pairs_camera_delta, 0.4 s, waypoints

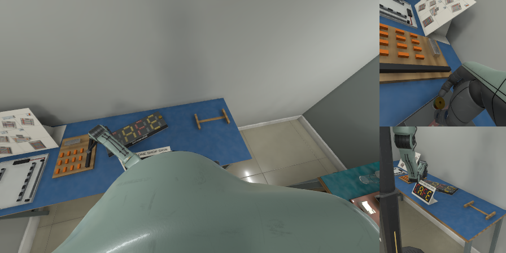R -586 112 872, -1 51 86, -86 -44 26, 16, tips 16 32 148, 25 80 150, 8 54 83, -13 51 75. Base. Camera 863, 0 -51 -86

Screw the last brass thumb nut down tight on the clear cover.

position x=-1 y=+0 z=+0 grip=-16 thumb thumb_x=-11 thumb_y=+14 thumb_z=+0 index index_x=+11 index_y=-13 index_z=-1 middle middle_x=+0 middle_y=+0 middle_z=+0 ring ring_x=+0 ring_y=+0 ring_z=-1 | base forward=+0 left=+0 turn_left=+0.0
